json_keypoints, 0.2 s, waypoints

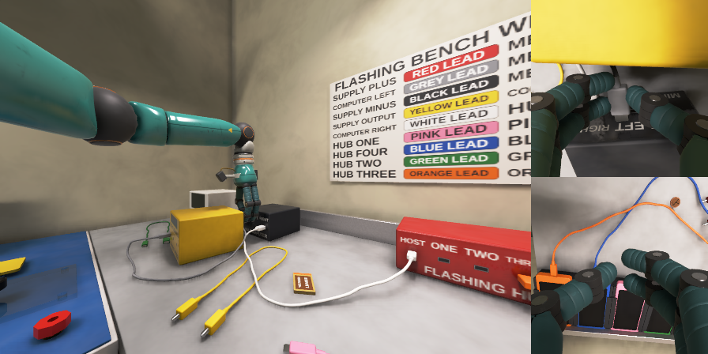R 339 -420 233, 1 0 -100, 18 98 0, 4, tips 0 -11 146, 12 10 147, -12 10 147. L 636 276 73, 0 -6 -100, 56 83 -5, 9, tips 0 13 145, 12 -12 146, -12 -14 147. Base. Head 22 0. Camera 182 34 185, 93 37 0, 37 -93 0
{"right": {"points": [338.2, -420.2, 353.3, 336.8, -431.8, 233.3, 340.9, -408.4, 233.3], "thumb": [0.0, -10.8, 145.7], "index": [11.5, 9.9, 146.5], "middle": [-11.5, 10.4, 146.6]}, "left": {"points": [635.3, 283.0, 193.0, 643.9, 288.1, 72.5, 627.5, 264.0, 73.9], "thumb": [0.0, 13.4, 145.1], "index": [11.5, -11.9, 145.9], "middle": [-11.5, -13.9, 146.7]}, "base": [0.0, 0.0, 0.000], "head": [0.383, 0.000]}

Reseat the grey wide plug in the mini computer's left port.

{"right": {"points": [338.2, -420.2, 353.2, 336.6, -432.4, 233.2, 341.1, -407.8, 233.2], "thumb": [0.0, -10.7, 145.8], "index": [11.5, 10.7, 147.0], "middle": [-11.5, 10.3, 146.6]}, "left": {"points": [639.5, 289.1, 184.4, 644.9, 292.8, 64.1, 634.1, 276.0, 64.8], "thumb": [0.0, 0.8, 139.9], "index": [11.5, -3.2, 142.9], "middle": [-11.5, -3.1, 142.8]}, "base": [-0.4, 0.1, 0.000], "head": [0.381, 0.000]}
